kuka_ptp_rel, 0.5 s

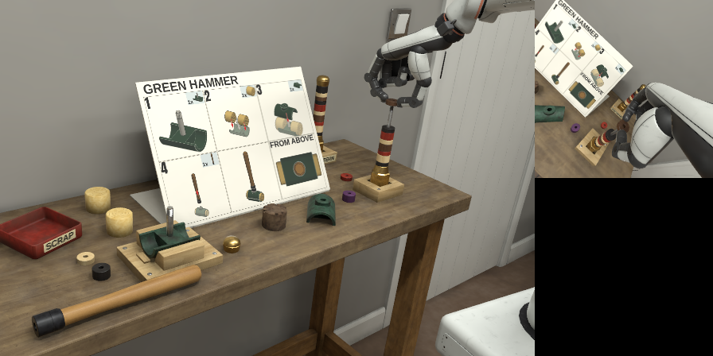R joints 8 -7 109 13 54 -58, 589 16 217, 5 2 -100, 93 37 5, 11, tips 25 42 154, 26 87 156, 9 63 91, -14 60 81, -31 59 74. Torso joints 430. Base. Camera -366 848 561, 80 -44 -41, -45 -89 7

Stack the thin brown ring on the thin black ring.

PTP_REL {A1 0.06, A2 0.09, A3 0.61, A4 0.56, A5 -0.71, A6 -0.31}
GRIP(0.0)
